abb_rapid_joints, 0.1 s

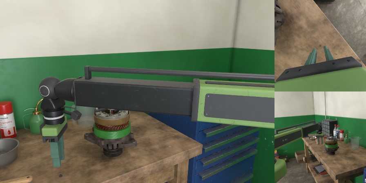R joints 1 313 0 -90 -16, 882 -19 66, 0 0 -100, -25 97 0, 31. Torso joints 702. Camera 471 565 493, 21 -94 -26, -97 -22 1
MoveAbsJ [1.2,312.6,-0.1,-90.2,-15.9], vmax, fine, tool0;
g_MoveTo 30.5;
Set_torso [702.5];

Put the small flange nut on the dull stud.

Set_torso [674.6];
